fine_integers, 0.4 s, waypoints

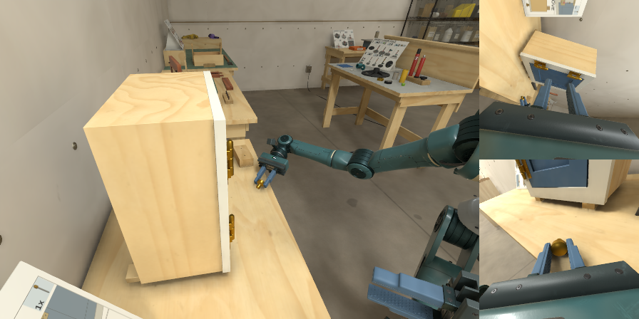R 119 -740 17, 94 2 -35, 2 -100 0, 29. L 486 -342 243, 8 -99 -10, 5 -10 99, 30. Base. Camera 753 -391 570, -69 -49 -53, -58 82 0
11888,-73980,1742,-25719,-318,-17785,2894,48609,-34225,24330,16686,1054,294,3036,0,0,0

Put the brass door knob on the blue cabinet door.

12577,-74038,7057,-25943,-17,-18082,9,48622,-34229,24316,16676,1045,286,3036,-6,-5,1
